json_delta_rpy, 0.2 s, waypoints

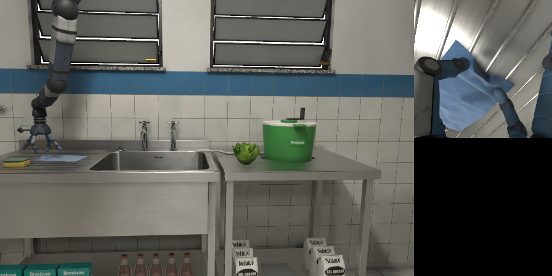R 265 264 940, 0 0 -100, 96 -27 0, 57, tips 0 -36 146, 112 0 131, 0 36 146, -115 0 129. Base. Camera -1389 -532 1229, 99 -6 -13, -6 -100 1

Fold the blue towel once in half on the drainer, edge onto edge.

{"arm": {"position": {"x": 0.5, "y": 0.5, "z": -21.1}, "rotation": {"roll": 0.1, "pitch": -0.1, "yaw": -0.1}, "thumb": {"thumb_x": 0.0, "thumb_y": -0.1, "thumb_z": 0.0}, "index": {"index_x": 3.2, "index_y": 0.0, "index_z": -3.2}, "middle": {"middle_x": 0.0, "middle_y": -0.3, "middle_z": -0.1}, "ring": {"ring_x": 0.5, "ring_y": 0.0, "ring_z": 0.4}}}
